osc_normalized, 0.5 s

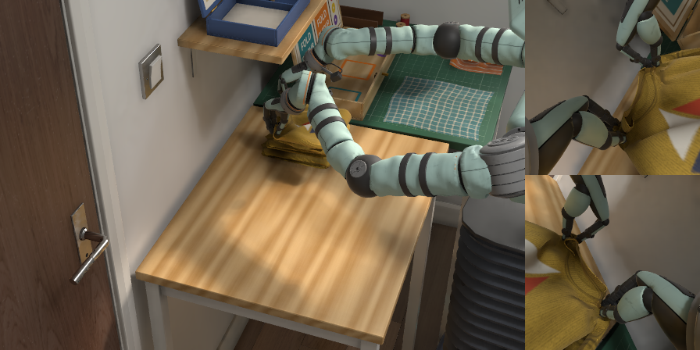R 730 -106 78, 14 2 -99, 83 54 13, 0, tips 14 31 105, 19 41 105, 4 38 105. L 702 29 77, 11 1 -99, -98 19 -10, 0, tips 14 -29 106, 19 -42 105, 7 -41 107. Base. Camera -100 1563 1268, 38 -69 -61, -88 -47 -1

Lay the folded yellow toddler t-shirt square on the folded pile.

[0.011, 0.003, -0.013, 0.004, 0.013, -0.017, 1.00, 0.000, 0.000, 0.000, 0.000, 0.000, 0.000, 0.000, 0.000, 0.000, 0.011, -0.003, -0.008, 0.000, 0.015, 0.017, 1.00, 0.000, 0.000, 0.000, 0.000, 0.000, 0.000, 0.000, 0.000, 0.000, 0.000, 0.000, 0.000]
